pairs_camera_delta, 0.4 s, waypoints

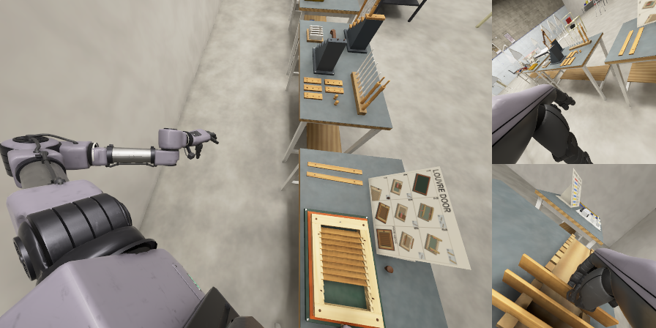R 405 805 652, 0 46 89, -13 88 -46, 0, tips 14 41 124, 21 55 125, 5 55 125, -11 40 61, -27 38 56. L -188 -74 790, 0 40 92, -67 68 -30, 96, tips 15 12 123, 26 -105 124, 5 -106 125, -16 -106 122, -40 -102 103. Base. Camera 954, 0 -40 -92

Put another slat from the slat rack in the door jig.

R: position x=+7 y=-48 z=-38 rotation rx=+4.0 ry=+0.2 rz=-0.1 grip=+1 thumb thumb_x=+4 thumb_y=+28 thumb_z=-15 index index_x=-1 index_y=-16 index_z=-7 middle middle_x=+0 middle_y=-14 middle_z=-7 ring ring_x=+0 ring_y=+0 ring_z=-3 little little_x=+0 little_y=+1 little_z=-3 | L: position x=+0 y=+0 z=+0 | base forward=+0 left=+0 turn_left=+0.0
